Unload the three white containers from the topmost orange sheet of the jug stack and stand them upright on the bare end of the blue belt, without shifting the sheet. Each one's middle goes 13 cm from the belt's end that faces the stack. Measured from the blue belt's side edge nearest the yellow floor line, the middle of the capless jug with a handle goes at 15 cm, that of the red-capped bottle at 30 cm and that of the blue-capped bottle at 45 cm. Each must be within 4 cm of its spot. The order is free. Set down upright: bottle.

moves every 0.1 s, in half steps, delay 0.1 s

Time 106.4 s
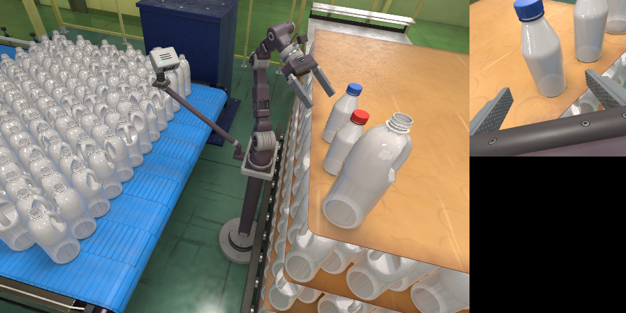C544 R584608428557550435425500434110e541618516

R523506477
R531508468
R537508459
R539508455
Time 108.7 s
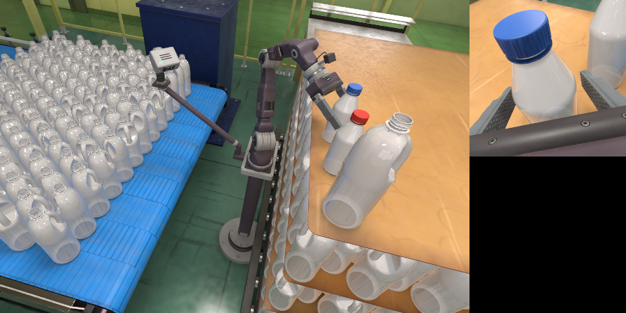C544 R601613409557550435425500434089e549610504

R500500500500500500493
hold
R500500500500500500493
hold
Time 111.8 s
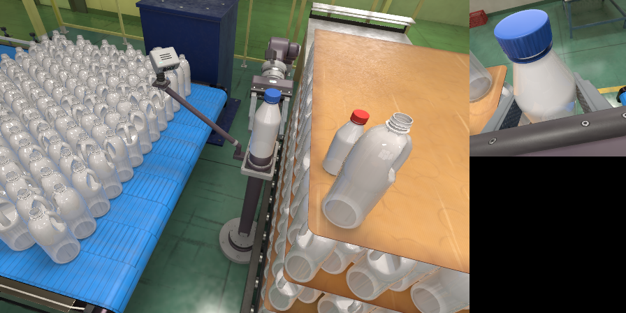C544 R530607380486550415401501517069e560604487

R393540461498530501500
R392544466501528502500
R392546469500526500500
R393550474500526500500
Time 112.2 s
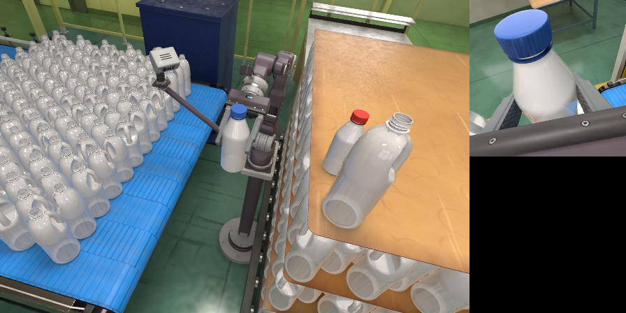C544 R509615372469550419407500536069e559602477

R393552478498524501500
R394554482500524503500
R395558487500524503500
R398562492500524500500
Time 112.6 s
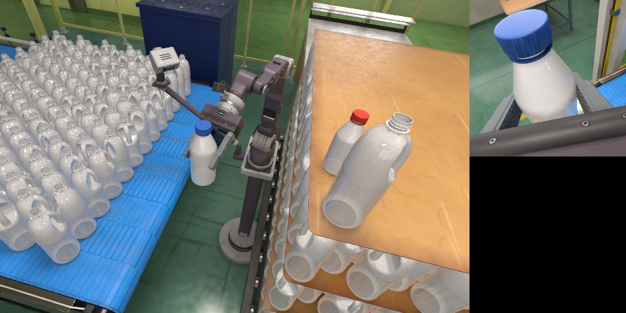C544 R488625368456550426414500551069e554601467

R400564498500522500500
R400564505500522500500
R404568514498524501500
R408572519498524501500
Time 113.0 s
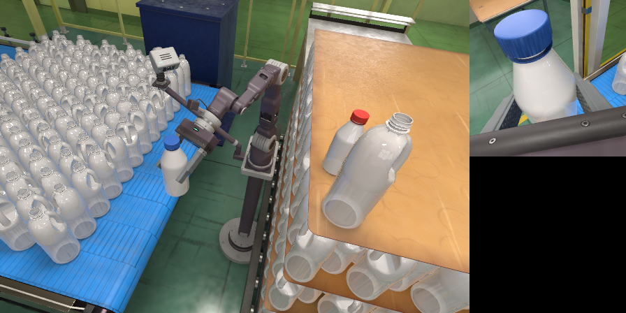C544 R468637367445551433423500564069e547602457

R415574526500522500500
R419576531500522500500
R422576539500522500500
R425576544501522502500
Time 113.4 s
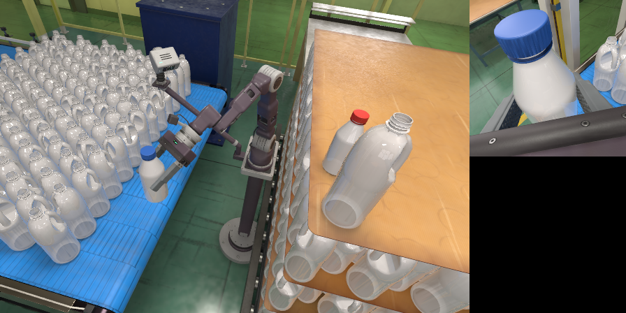C544 R448654373434550444435501576069e542605444

R428576551501524502500
R430580557501524502500
R434582562500526500500
R439582566500526500500
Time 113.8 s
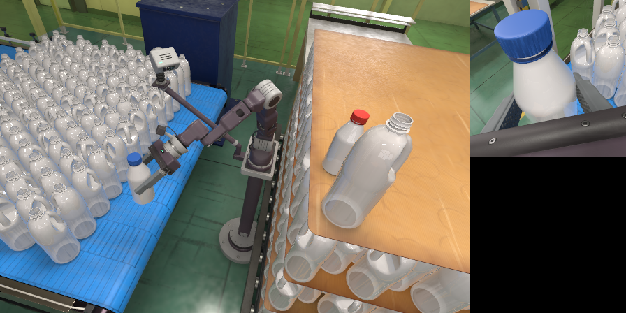C544 R436667382427550453446500584069e540610431

R445582571500528500500e473556421
R451580577500528500500
R455580581502528499500
R457576585503528500500
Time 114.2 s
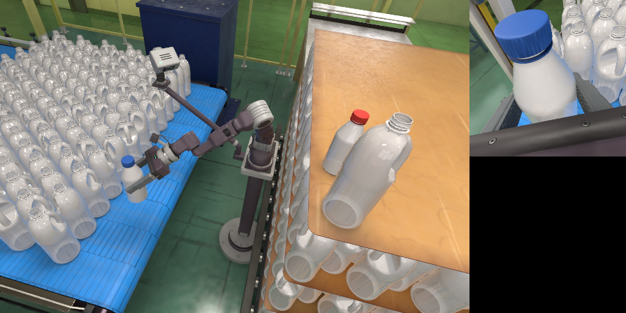C544 R423685398419550469464501593069e531623414

R461578587503528500500
R464582587500528500500
R470586585500528500500
R475588582500528500500
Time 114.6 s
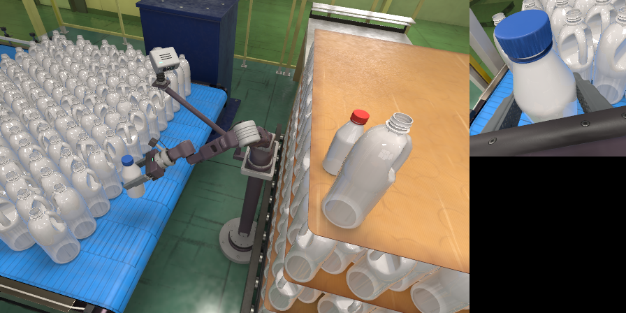C544 R416701415415550484482500598069e521636406

R479590574502526499500e453590462
R483594566502522499500e455594468
R485592555502518499500e460592475
R488586545500516500500e464588481
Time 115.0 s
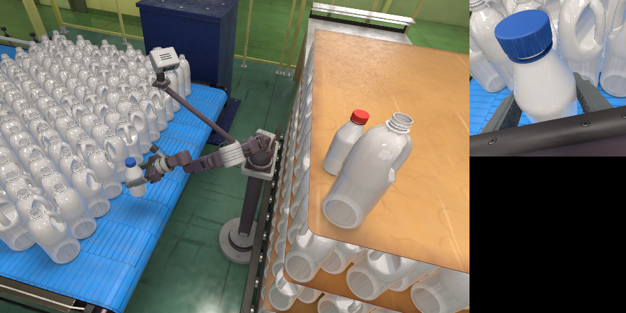C544 R412719429413550499498500600069e511654399

R491574529500512500500e475574486
R496562518502508499500e485562489
R499544508e493542493
R501528504499502498500e495526496
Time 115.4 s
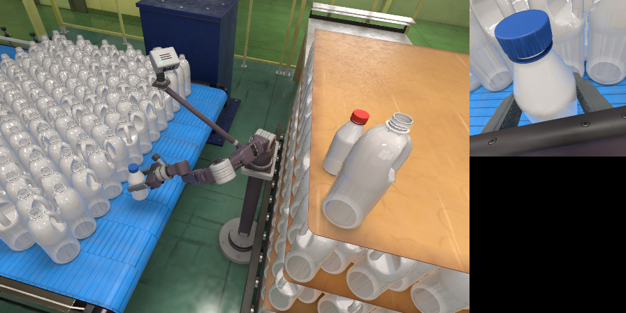C544 R410732435413550505506500600069e508665397

R501512502e499510498
Re500502500
hold
hold
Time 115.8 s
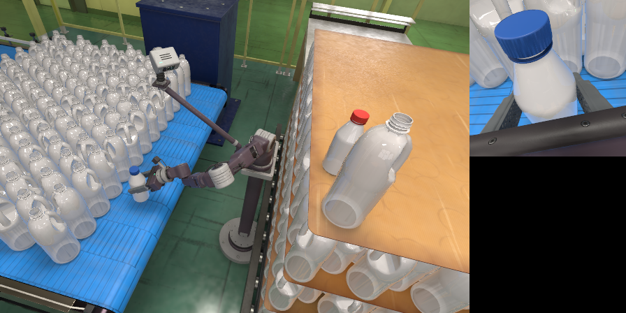C544 R410736435414550505506500600069e507669397

R500502500
R500506500
R500510500
R502516499
R502522499
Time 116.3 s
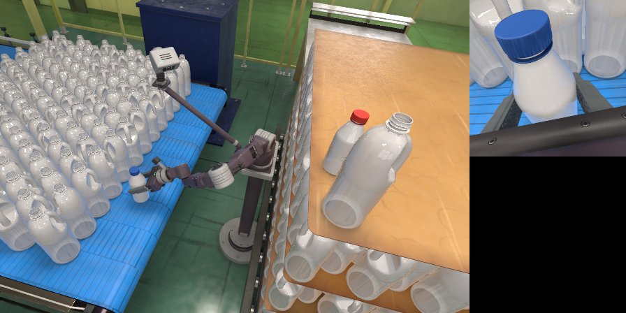C544 R410737435414550505506500600069e507670397

R502524499
R500524500
R500524500
R500520500
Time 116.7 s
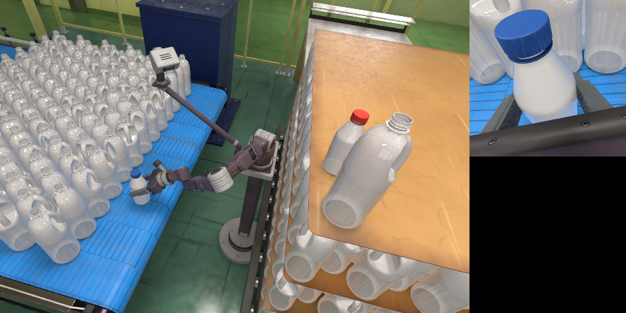C544 R410741435414550505506500600069e507674396

R501514502
R501510502
hold
R500502500
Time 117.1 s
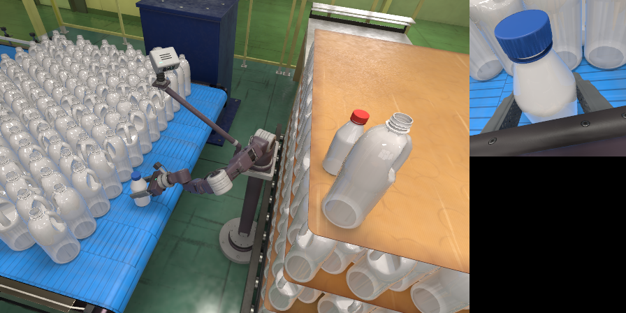C544 R411745435414550505506500600069e506677396

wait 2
R500502500500500500540
R500502500500500500540
R500502500500500500540
R500502500500500500540
R500500500500500500527
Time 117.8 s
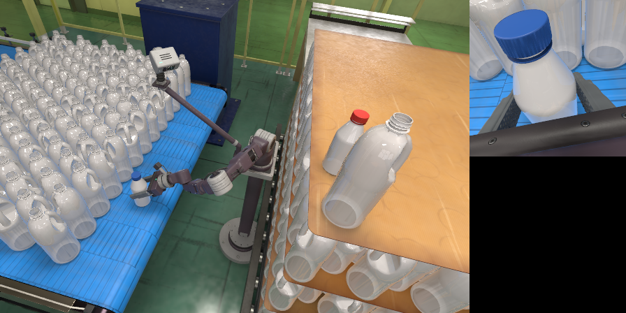C544 R411745435414550505506500600094e506678396

hold
hold
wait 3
R506492498
R513480498
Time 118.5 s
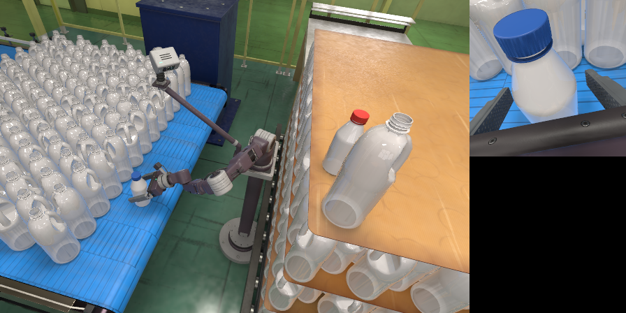C544 R411745435414550505506500600110e506677396

R523462498
R531444495500498500500
R537422490500496500500
R540406484500492500500
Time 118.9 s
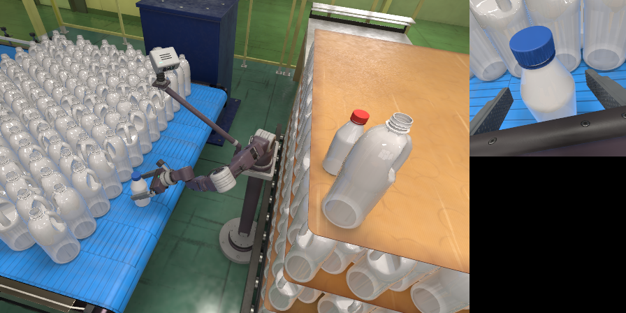C544 R416736434414550505506500600110e511665395

R535396477500490500500e551394513
R528394470500488500500e552396522
R516396461500484500500e549398531
R510398451500480500500
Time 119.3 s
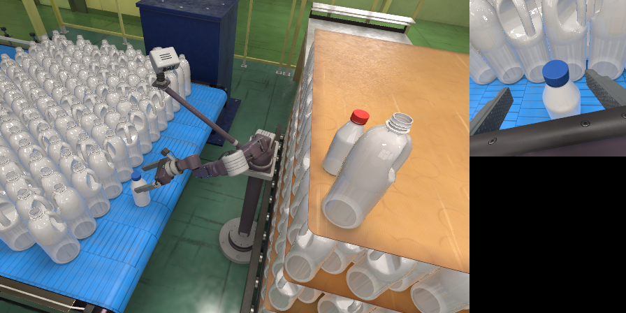C544 R422716429414550498498500600110e522644399

R507404441500478500500
R510408431498478501500
R511412423500474503500
R513416419501472502500
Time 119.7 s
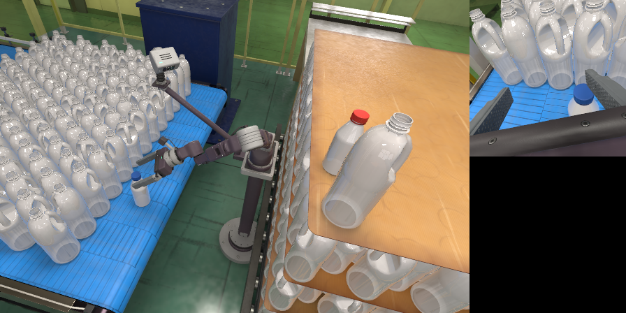C544 R424699419415551487485500599110e529631406

R516420415500472500500
R520424414498472501500
R530426415498470501500
R538428419498470501500
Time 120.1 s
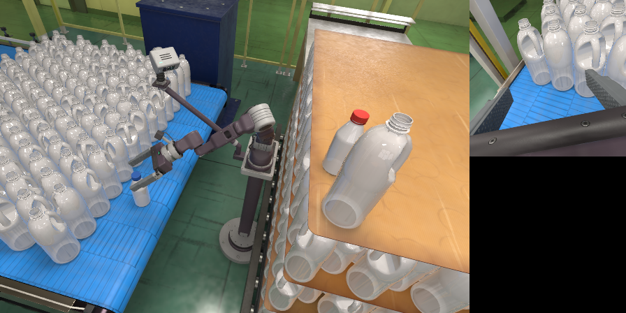C544 R428681400419550470465500594110e537616420

R550428425498472501500
R558426429498472501500
R567426435500472500500
R572428439499474498500
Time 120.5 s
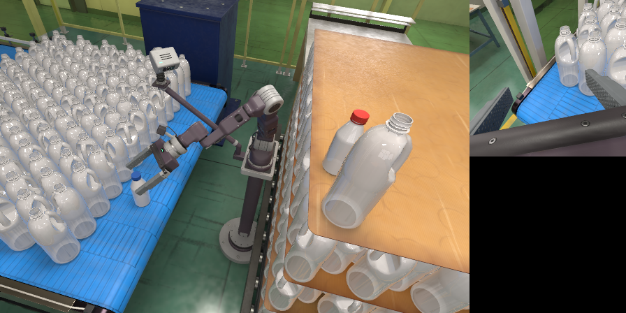C544 R438666385426550455448500585110e543608435

R574430445499474498500
R577432450499474498500
R582432456498476501500
R588432462498476501500
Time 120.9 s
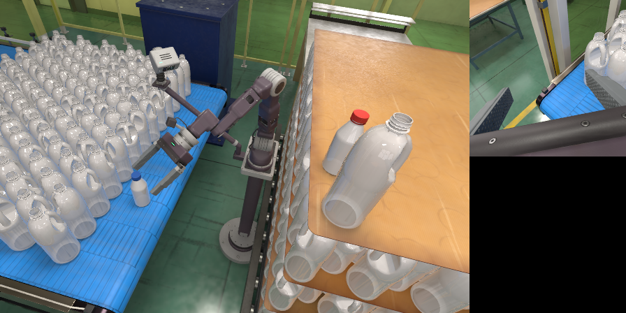C544 R452652374435551443434500575110e545603451

R594438467500474500500
R601440472499474498500
R604444480499474498500
R602444488500474497500
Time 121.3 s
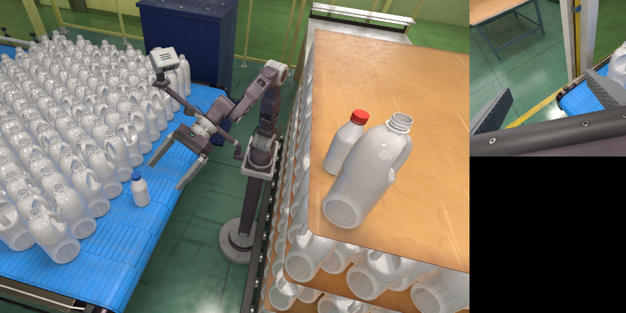C544 R468640369444550434424500565110e548601459

R603446496502474499500
R606448500502474499500
R606452508499474498500e527502547
R608454514499472498500
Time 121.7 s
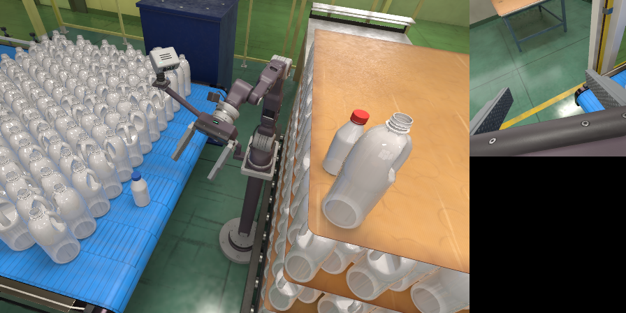C544 R491627367457550425413499549110e555601471

R610458520500472497500
R611462524500472497500
R608468531500470497500
R606468535502468499500
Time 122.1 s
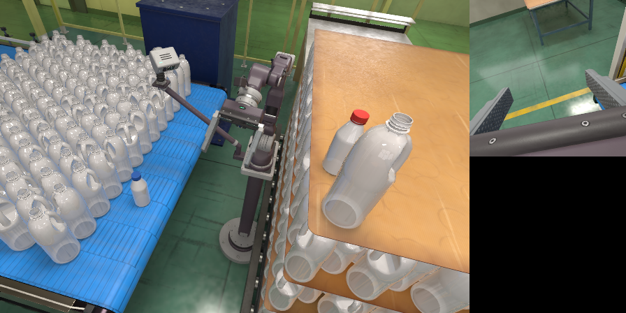C544 R513619372472549418405500532110e559603482

R605470540502468499500
R607474544502468499500
R608478548500466497500
R609482550500464497500
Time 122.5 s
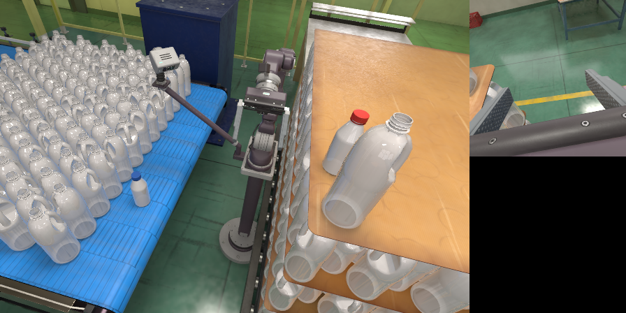C544 R531613379487550414401499514110e559605490

R609484553500464497500
R609488553502462499500
R609490553502462499500
R607494546502462499500
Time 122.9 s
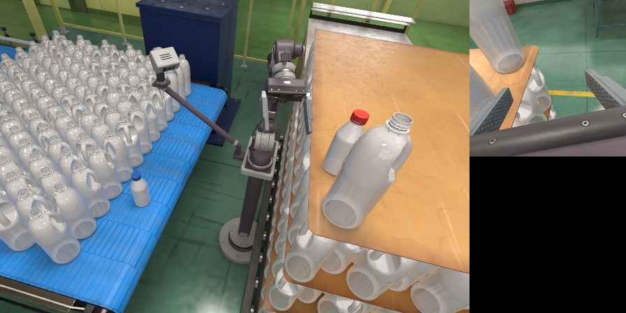C544 R555610390510549414401499487110e556609501

R603496537502464499500
R595500526503466498500
R580504509500474497500
R563508492500480497500
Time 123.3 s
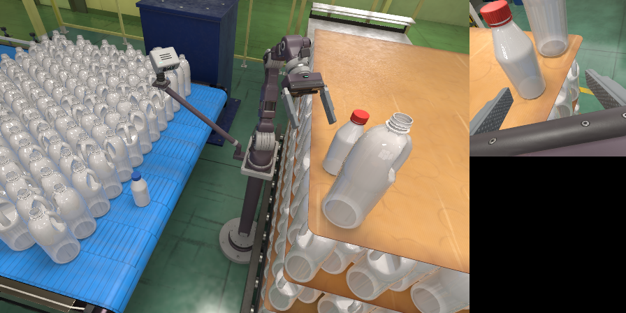C544 R575609397530550419406499465110e553609503

R540508484
R522506482502494499500
hold
hold
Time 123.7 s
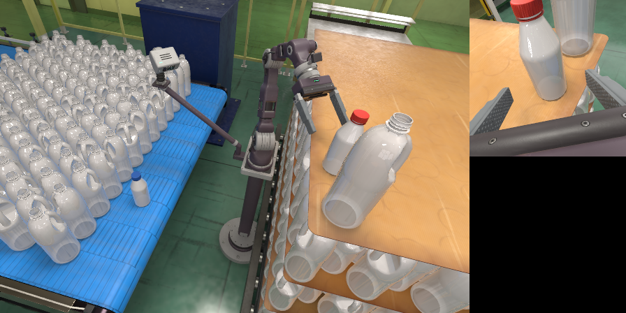C544 R582610394535550421409500459110e552608500

hold
R503502493
R507504485
R511504475
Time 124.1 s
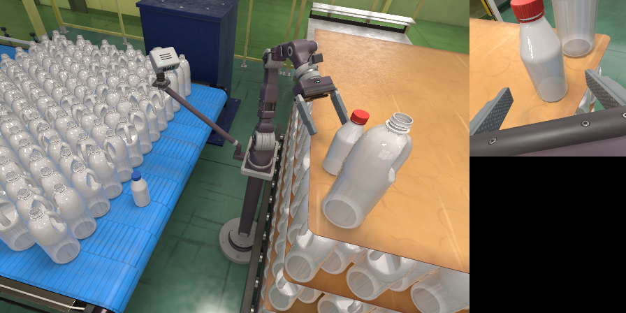C544 R582610394536550421409500459110e552608500

R517504466
R522504455
R527506449
R526508447
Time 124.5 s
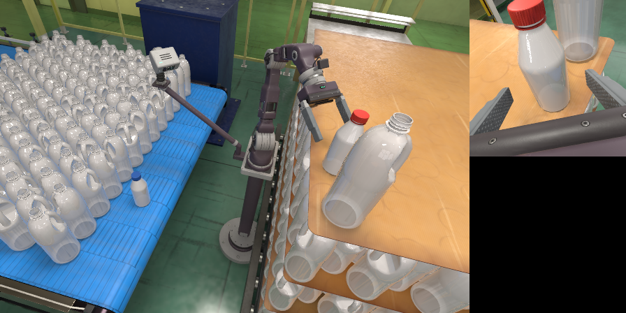C544 R585611387536550421409500459110e554606494

R522508452
R519506457
R514504465
R511502477
